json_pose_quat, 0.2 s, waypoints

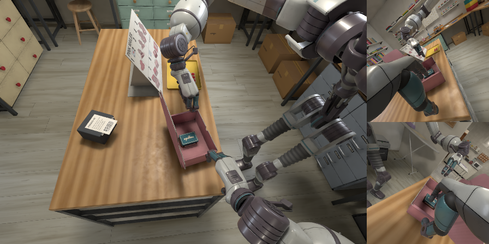R 565 -194 943, 1 3 -100, -14 99 3, 36, tips 23 19 141, 23 97 143, 9 54 93. L 556 146 950, 1 -26 -97, -4 96 -26, 95, tips 21 0 153, 30 -116 155, 6 -116 154. Base. Camera 774 295 1574, -21 -52 -83, -96 29 6
{"right": {"position": [0.565, -0.194, 0.943], "rotation": [0.003, -0.071, 0.997, 0.013], "gripper": 0.036, "thumb": [0.023, 0.019, 0.141], "index": [0.023, 0.097, 0.143], "middle": [0.009, 0.054, 0.093]}, "left": {"position": [0.556, 0.146, 0.950], "rotation": [0.002, -0.021, 0.991, -0.132], "gripper": 0.095, "thumb": [0.021, 0.000, 0.153], "index": [0.030, -0.116, 0.155], "middle": [0.006, -0.116, 0.154]}, "base": [0.000, 0.000, 0.000]}

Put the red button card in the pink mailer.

{"right": {"position": [0.535, -0.270, 0.939], "rotation": [-0.002, -0.179, 0.984, 0.008], "thumb": [0.022, 0.019, 0.141], "index": [0.022, 0.097, 0.144]}, "left": {"position": [0.555, 0.147, 0.949], "rotation": [0.002, -0.023, 0.992, -0.127], "thumb": [0.021, -0.001, 0.153], "middle": [0.006, -0.117, 0.154]}}
